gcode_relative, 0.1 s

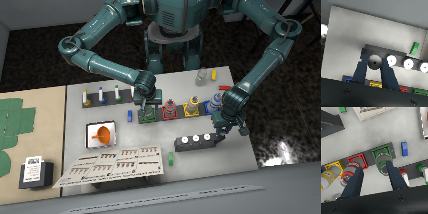R 461 -189 237, 8 0 -100, -10 -99 -1, 46. L 611 97 253, 31 0 -95, 0 -100 0, 25. Base. Camera 749 -167 1021, -34 3 -94, 13 99 -1

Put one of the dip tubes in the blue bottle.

T1 G91 G1 X10.6 Y5.0 Z4.3 A-0.1 B-1.7 C1.1 S41.9
T2 G91 G1 X-0.9 Y-1.3 Z11.2 A0.0 B0.0 C0.0 S21.5
